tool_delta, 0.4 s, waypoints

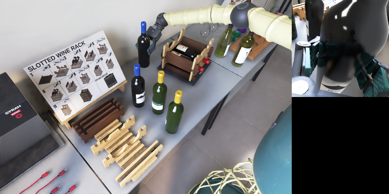R -12 714 969, -53 40 -75, -82 0 58, 73. Base. Camera 1708, 0 77 63, 100 0 0

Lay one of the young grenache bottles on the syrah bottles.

R539499484500501500490 B500500500
